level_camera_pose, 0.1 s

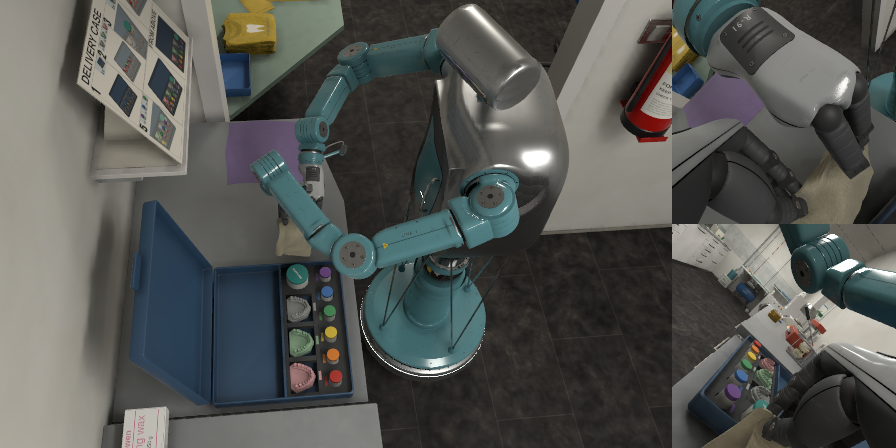R -8 1313 859, -4 92 -40, 2 -40 -92, 1, tips 14 35 125, 21 51 126, 4 51 127. L -81 1315 860, 5 91 -41, -2 -41 -91, 1, tips 16 -33 124, 21 -48 125, 4 -49 124. Base. Camera 1454, 3 84 54, 100 -4 0
R498828465496592460502460408001t500500500i500500500m500500500 L480829465505591459498459409001t500500500i500500500m500500500 B500500500

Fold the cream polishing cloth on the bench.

R498831466496590457502457410000t502513496i499494497m500494497 L480832466505590456497456410000t500490497i499507498m500502499
